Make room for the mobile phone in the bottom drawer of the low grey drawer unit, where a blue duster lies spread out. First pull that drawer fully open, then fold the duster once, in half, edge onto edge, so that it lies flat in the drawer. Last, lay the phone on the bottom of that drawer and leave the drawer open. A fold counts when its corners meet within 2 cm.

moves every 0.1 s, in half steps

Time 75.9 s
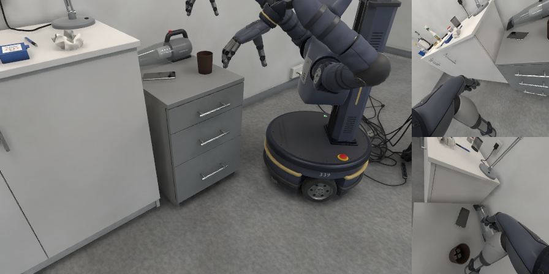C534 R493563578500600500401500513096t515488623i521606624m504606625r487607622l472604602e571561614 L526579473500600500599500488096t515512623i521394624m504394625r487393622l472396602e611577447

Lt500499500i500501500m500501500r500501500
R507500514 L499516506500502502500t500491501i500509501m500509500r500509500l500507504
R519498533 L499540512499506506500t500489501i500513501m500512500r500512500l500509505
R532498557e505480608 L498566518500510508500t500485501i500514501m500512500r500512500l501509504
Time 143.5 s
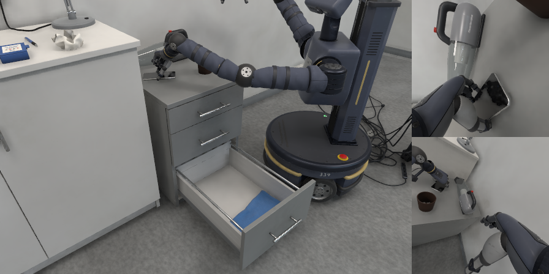C534 R532564645500600500401500513096t515488623i521606624m504606625r487607622l472604602e599566689 L440630576449585491520501402047t512496624i514412625m506456572r490460564l479461558e535613527

Lt504486500i502514500m500500497r500500497
L499510498m500500497r500500497l501499497
Lt504485500i502514500m500500497r500500497
hold
Lm500500497r500500497l500500498
hold
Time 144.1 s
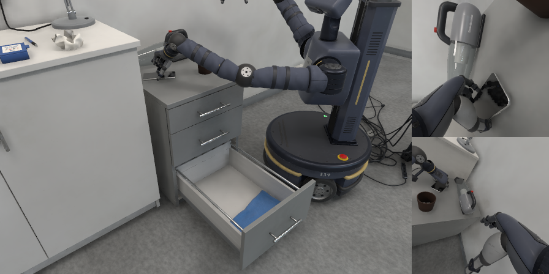C534 R532564645500600500401500513096t515488623i521606624m504606625r487607622l472604602e599566689 L440630576449585491520501402046t512496624i514412625m506456568r490460560l479460555e535613527

hold
L506510493502496490500m500500497r500499498l500499498
L516508485504494482500
L523508483505492479500
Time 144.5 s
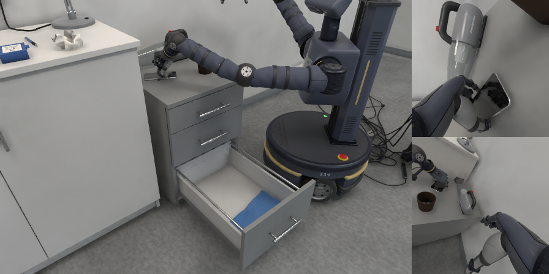C534 R532564645500600500401500513096t515488623i521606624m504606625r487607622l472604602e599566689 L442630575454588491522502403046t511495624i514412625m506456564r491459558l479459552e535612527

L523508481505490479500t505487500m500499498r499499499l500499499
L524508479506490477500
L525508479507490477500
L525508479507490477500t506487501r500499499
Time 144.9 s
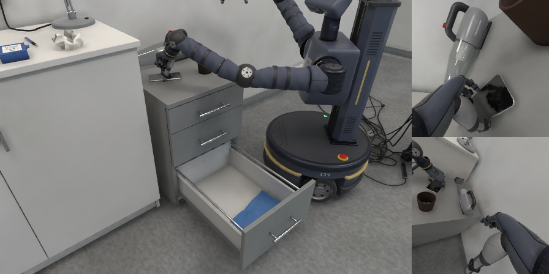C534 R532564645500600500401500513096t515488623i521606624m504606625r487607622l472604602e599566689 L447629571468594493529502404046t510495624i515412625m506455563r490458557l478458551e534613524

L524508479506490477500
L523508481506490475500
L525508481508490475500t508487500r500499499
L525508481507490477500
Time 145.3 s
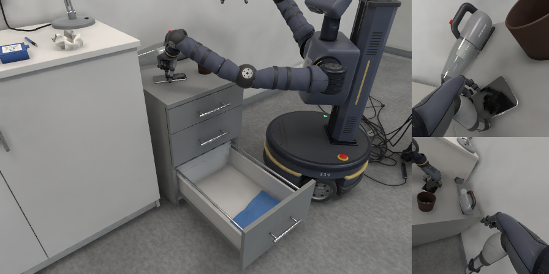C534 R532564645500600500401500513096t515488623i521606624m504606625r487607622l472604602e599566689 L453629567484599495536501407046t511495624i515412626m506455562r490457556l478458551e534612521

L524508479507492477500
L521508480507492479500
L518508484506492483500t502490500i500511500
L512508491503496488500t499497500i500504500
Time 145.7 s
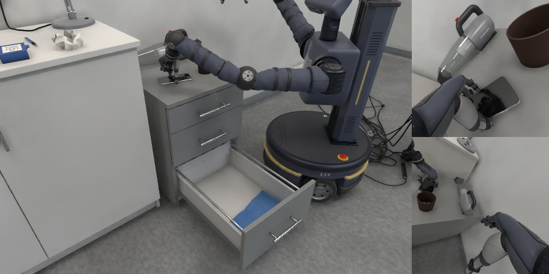C534 R532564645500600500401500513096t515488623i521606624m504606625r487607622l472604602e599566689 L458629564498600499541500409046t516495624i514412625m506455562r490457556l478458551e534613518

L505508497501498494500t497501500i500499500
Lt498503500i501499500
Lt499504500i501497500
Lt499505500i501496500
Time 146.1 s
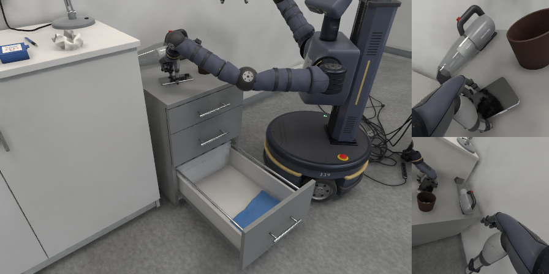C534 R532564645500600500401500513096t515488623i521606624m504606625r487607622l472604602e599566689 L459629564500600500542500409050t514498624i514409625m506455562r490457556l478458551e534613518

Lt500512499i501490500m500501505r500502504l501502502
Lt501513499i501488500m500501506l501503503
Lt502509499i502487497m500499507r500502507l501502506
Lm500500506l500501505
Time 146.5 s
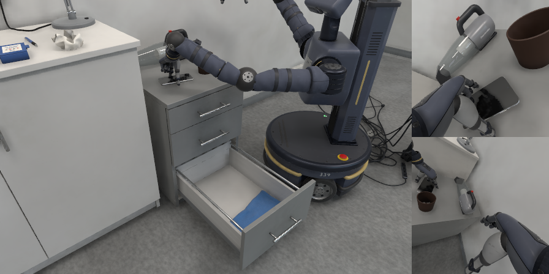C534 R532564645500600500401500513096t515488623i521606624m504606625r487607622l472604602e599566689 L459630564500600500542500409068t514510624i515397625m506456568r490459560l479461554e534613518

Li501497498m500500505r500500504
Lt501500500m500501504r500500502l500500502
L500500500t501499500r500500502l500500502
L500490498r500500502
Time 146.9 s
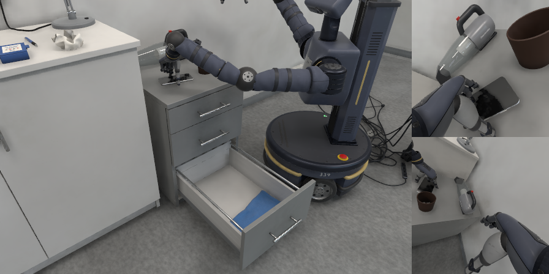C534 R532564645500600500401500513096t515488623i521606624m504606625r487607622l472604602e599566689 L459630564501600500542500409068t515510623i516397625m506457574r490460565l479461559e534613518

L500478498i500497499
L500472500t500499501i499499500
L500474502i499500500
L500486500
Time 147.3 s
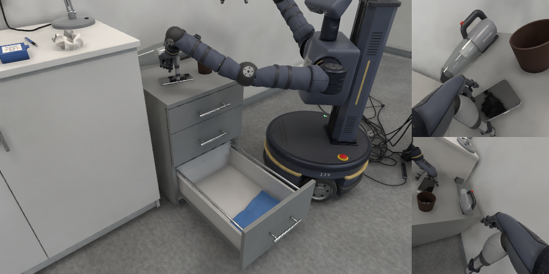C534 R532564645500600500401500513096t515488623i521606624m504606625r487607622l472604602e599566689 L459624564501600500542500409067t515509624i515397625m506457574r490459566l479461559e535608520

L500494500
hold
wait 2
Li501500500m500500504
Lt500502500i504498500m499495523
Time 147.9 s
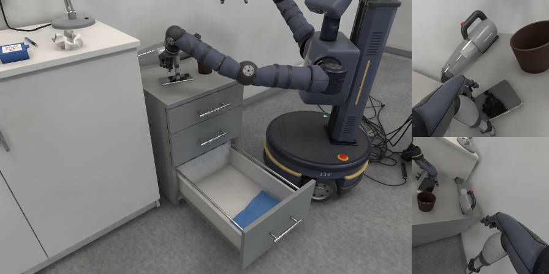C534 R532564645500600500401500513096t515488623i521606624m504606625r487607622l472604602e599566689 L459624564501600500542500409066t515508624i515398625m506457574r490459566l479461559e535608520

Lt500503499i507497500m499472544
Lt500503499i507496499m500448544
Li505497499m501448527
Lm502462508
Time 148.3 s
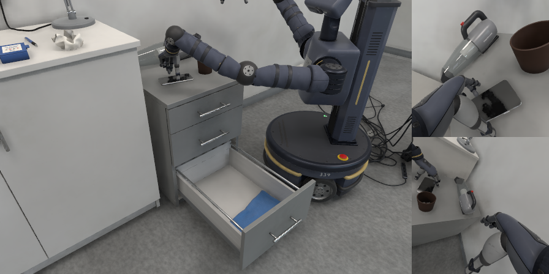C534 R532564645500600500401500513096t515488623i521606624m504606625r487607622l472604602e599566689 L459624564501600500542500409093t515511623i523395624m506412625r490459566l479461559e535608520

Lt500501500m501482501
hold
hold
L502510500500504500500t500496501i500506501m500503499
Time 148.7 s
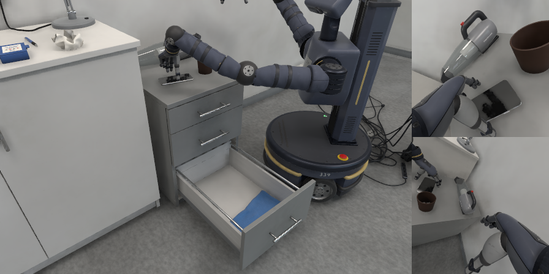C534 R532564645500600500401500513096t515488623i521606624m504606625r487607622l472604602e599566689 L459624564501600500542500409096t515512623i524394624m506394626r490459566l479461559e535608520

L503518503500508500500t500496501m500505499
L503522503500508500500t500495501
L503520503500508502500t500495501i500502500m500501500
L504512501t500498500i500500501m500501500
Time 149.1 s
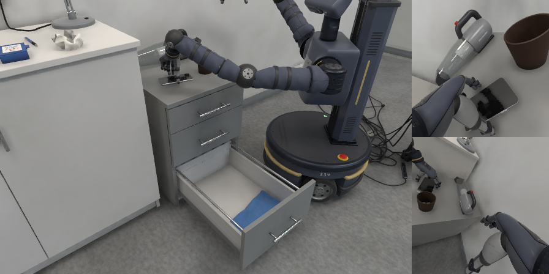C534 R532564645500600500401500513096t515488623i521606624m504606625r487607622l472604602e599566689 L460628564500600500537500407092t515507624i524400625m506399625r490459566l479461559e534611520

L502504500
L500500500t500501500
hold
Li500500499
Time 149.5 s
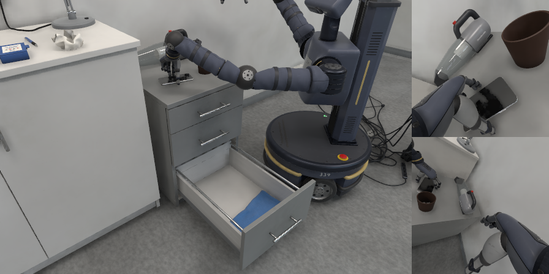C534 R532564645500600500401500513096t515488623i521606624m504606625r487607622l472604602e599566689 L460629564500600500536500407092t515507624i524400626m506399625r490459566l479461559e534612519

L500504500
L500508500
L500510500
L500512500m500501501
